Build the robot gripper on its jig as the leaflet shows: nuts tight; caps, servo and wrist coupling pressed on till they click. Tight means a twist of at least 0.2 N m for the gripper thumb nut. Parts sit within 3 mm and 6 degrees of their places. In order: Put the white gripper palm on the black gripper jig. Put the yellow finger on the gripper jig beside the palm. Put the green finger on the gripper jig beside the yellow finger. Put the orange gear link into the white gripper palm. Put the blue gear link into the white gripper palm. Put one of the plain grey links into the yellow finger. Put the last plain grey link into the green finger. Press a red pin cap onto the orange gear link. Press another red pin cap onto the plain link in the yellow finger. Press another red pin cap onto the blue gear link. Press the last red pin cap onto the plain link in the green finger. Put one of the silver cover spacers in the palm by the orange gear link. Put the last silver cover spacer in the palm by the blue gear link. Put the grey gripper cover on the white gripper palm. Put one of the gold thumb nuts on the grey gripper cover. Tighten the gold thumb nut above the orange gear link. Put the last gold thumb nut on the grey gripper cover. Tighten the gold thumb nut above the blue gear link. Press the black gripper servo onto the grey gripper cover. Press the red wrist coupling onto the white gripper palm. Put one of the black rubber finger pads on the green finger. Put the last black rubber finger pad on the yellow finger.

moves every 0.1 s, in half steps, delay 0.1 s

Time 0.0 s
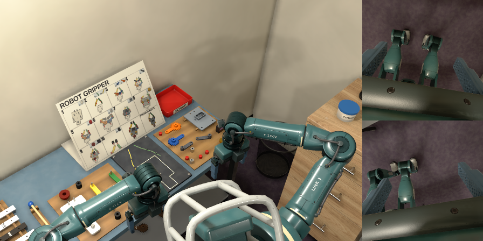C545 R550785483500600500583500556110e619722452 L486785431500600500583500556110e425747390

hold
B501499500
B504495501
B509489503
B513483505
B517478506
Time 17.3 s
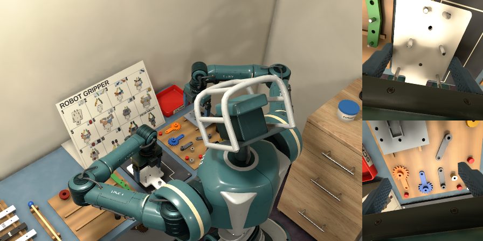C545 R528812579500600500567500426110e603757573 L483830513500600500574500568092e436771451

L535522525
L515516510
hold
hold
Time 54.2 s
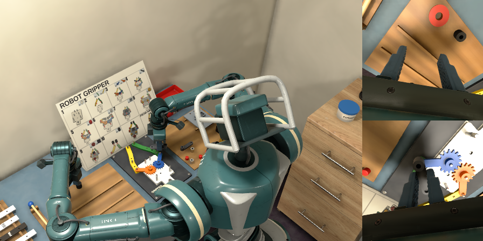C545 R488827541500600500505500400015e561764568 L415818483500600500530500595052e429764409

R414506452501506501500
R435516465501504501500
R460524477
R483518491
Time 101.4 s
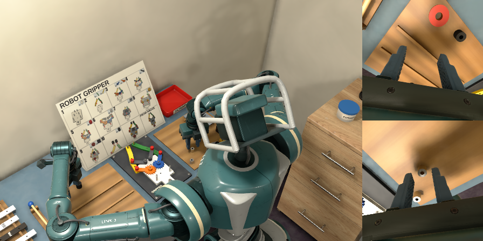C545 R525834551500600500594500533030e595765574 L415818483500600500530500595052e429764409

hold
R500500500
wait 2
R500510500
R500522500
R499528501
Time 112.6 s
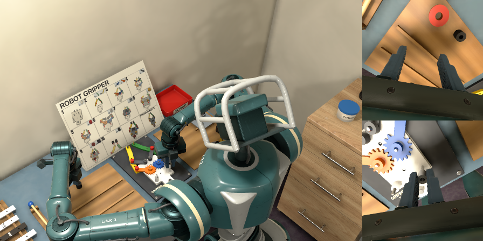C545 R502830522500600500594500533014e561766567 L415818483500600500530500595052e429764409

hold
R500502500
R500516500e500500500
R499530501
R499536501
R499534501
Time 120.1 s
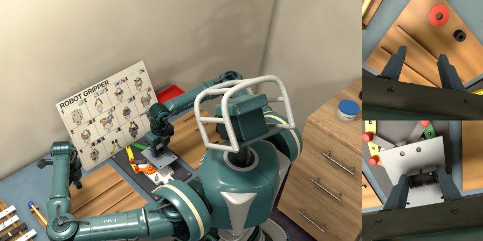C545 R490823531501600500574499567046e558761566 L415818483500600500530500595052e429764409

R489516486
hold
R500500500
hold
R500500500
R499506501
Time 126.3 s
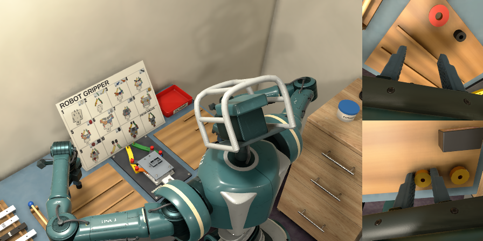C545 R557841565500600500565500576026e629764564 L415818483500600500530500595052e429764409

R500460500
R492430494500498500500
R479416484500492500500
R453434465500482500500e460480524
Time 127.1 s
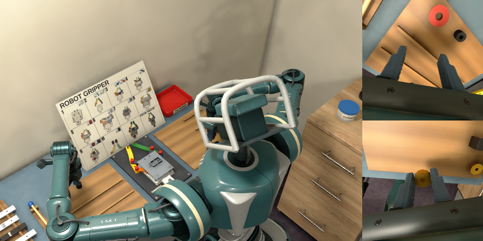C545 R542823553500600500547500588026e617760570 L415818483500600500530500595052e429764409

R425500444499462501500
R427500445499462501500
R428500444499462501500
R431498444500462500500e404498500
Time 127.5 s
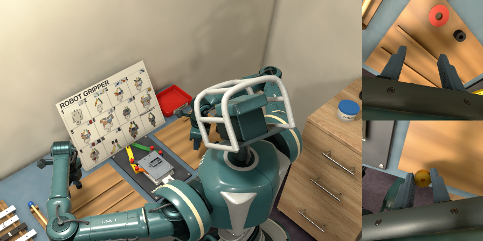C545 R527823541500600500521500598026e596760574 L415818483500600500530500595052e429764409

R432500445501464501500e405494493
R432502445501464501500
R428502444499462501500
R423500441499462501500
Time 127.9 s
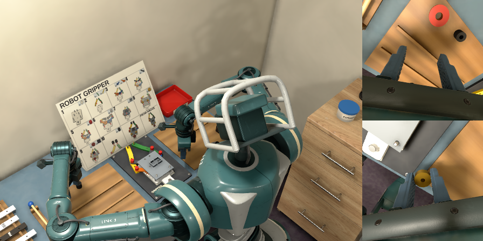C545 R512823529500600501494499600026e576760572 L415818483500600500530500595052e429764409

R421500439499464501500
R419502437500466500500
R421508439500468500500
R439516456501478501500
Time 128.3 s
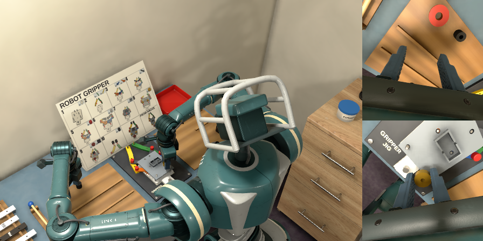C545 R495824516501600500468500595026e555761565 L415818483500600500530500595052e429764409

R465522475500488503500
R486516491499494501500
hold
hold
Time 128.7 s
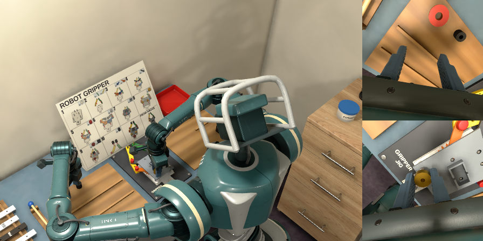C545 R489827511500600500459500591026e546764559 L415818483500600500530500595052e429764409

R500500500
hold
R500506497
R500510494501500501500
R500514497
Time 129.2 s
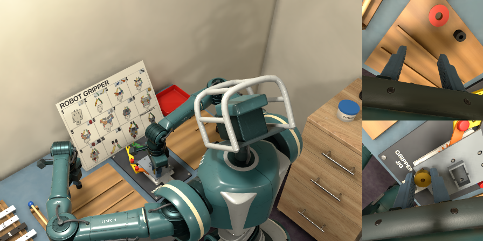C545 R489828511500600500460500591026e546764559 L415818483500600500530500595052e429764409

R500514500
R500510500
hold
hold
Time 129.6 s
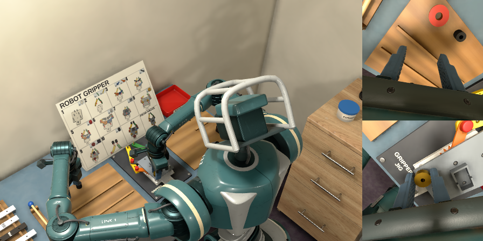C545 R489830511499600500460499591026e546765559 L415818483500600500530500595052e429764409

hold
R500504500
R500510500500508497500
R500508500500548497500
R500502500500590500500
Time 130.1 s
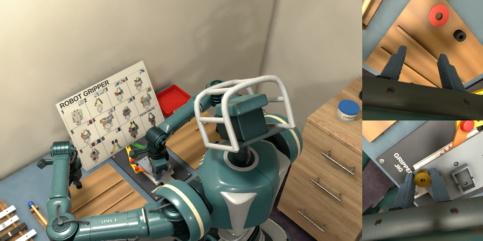C545 R489831510500600500465500594026e545766559 L415818483500600500530500595052e429764409

R500502500500612500500
R500502500500618500500
R500504500500618500500
R500504500500616500500
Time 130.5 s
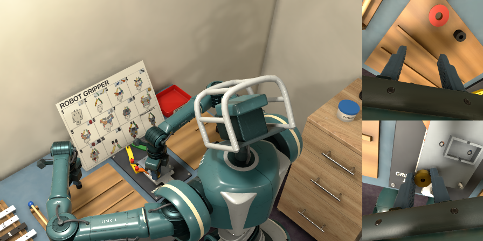C545 R489831511501600500542500591026e546767559 L415818483500600500530500595052e429764409

R500504497500616500500
R500504497500618500500
R500504497499618501500
R499504499499616501500
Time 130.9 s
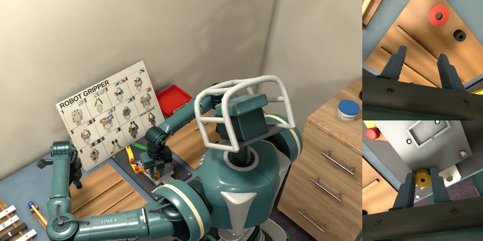C545 R489831511501600500596499528026e546769559 L415818483500600500530500595052e429764409

R497504497500616500500
R497504497500618500500
R497504497499618501500
R496504498499618501500
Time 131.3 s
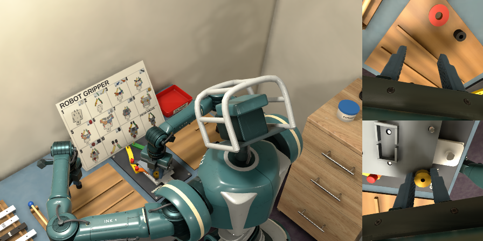C545 R489831511501600500585499447026e547772558 L415818483500600500530500595052e429764409

R496504498499618501500
R496504498500618500500
R496504498500616500500
R496504498501616501500
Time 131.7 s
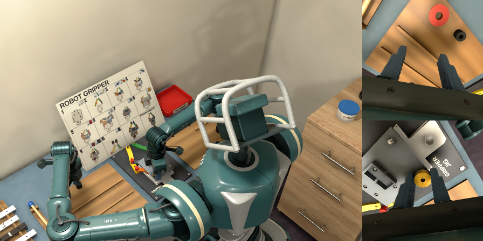C545 R489831510501600500517500401026e547775558 L415818483500600500530500595052e429764409

R496504501500618503500
R496504501500618503500
R496504501501618501500
R496502501500618500500
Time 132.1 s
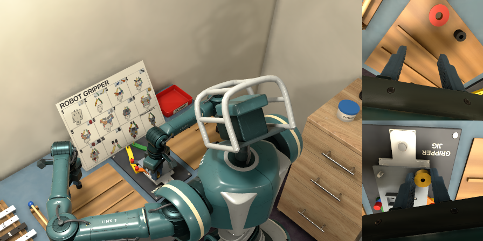C545 R489831510500600500438500422026e548779557 L415818483500600500530500595052e429764409

R496502501500618500500
R497504503500618500500
R497504503500618500500
R499504501500610500500
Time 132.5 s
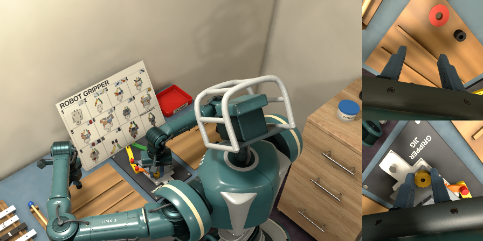C545 R489831510500600500400500495026e548783556 L415818483500600500530500595052e429764409

R499504501500570500500
R499504501501528499500
hold
R500504503500500500500
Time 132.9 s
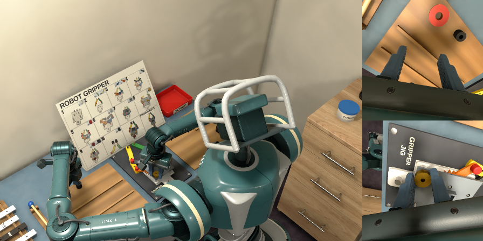C545 R489831510500600500407500536026e548786555 L415818483500600500530500595052e429764409

hold
hold
R500504503500500500515
R500504503500500500506
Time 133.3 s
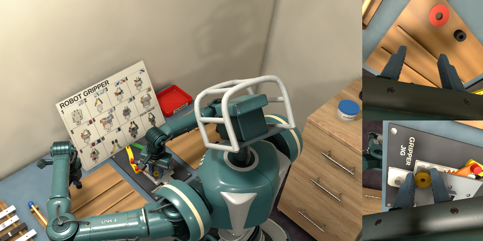C545 R489831510500600500407500536026e548786555 L415818483500600500530500595052e429764409

hold
R500500500
R500500500500492500500
R500500500500452500500
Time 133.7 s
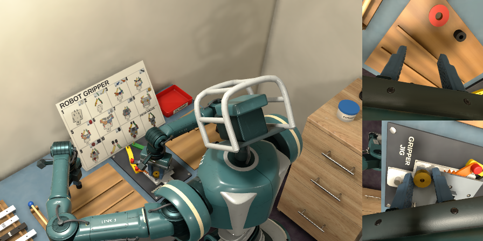C545 R489832511500600500407500536032e548786555 L415818483500600500530500595052e429764409

R500500500500410500500
R500498500500388500500
R500500500500384500500
R499500501500384500500
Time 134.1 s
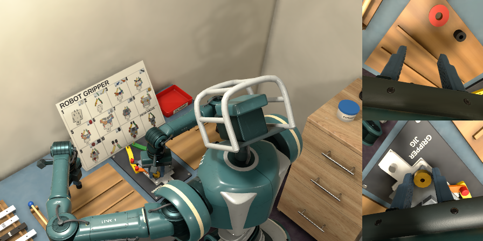C545 R489832511500600500404500474032e548783556 L415818483500600500530500595052e429764409

R500500500500384500500
R499498499499382501500
R501500499500382500500
R500500500500384500500
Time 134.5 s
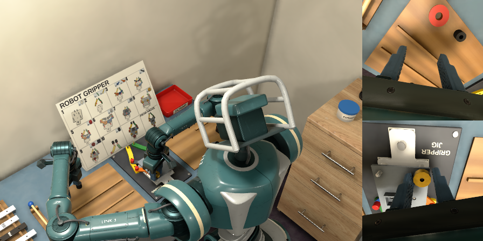C545 R488832510500600500456500410032e547779557 L415818483500600500530500595052e429764409

R500500500500384500500
R499498501499384501500
R500500500500382500500
R500500500500382500500
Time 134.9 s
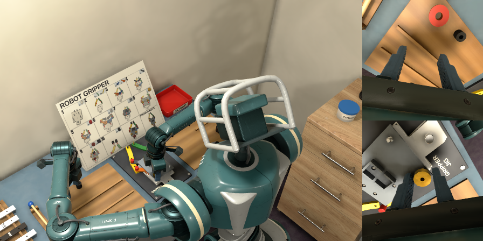C545 R489832511500600499538500407032e547775558 L415818483500600500530500595052e429764409

R500498500500384500500
R500500500500384500500
R500500500500384500500
R501500499500384500500
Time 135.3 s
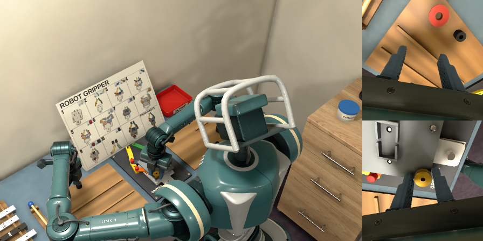C545 R489832511500600500594500467032e546772558 L415818483500600500530500595052e429764409

R501500499500382500500
R500500500500382500500
R500498500500384500500
R500498500500384500500
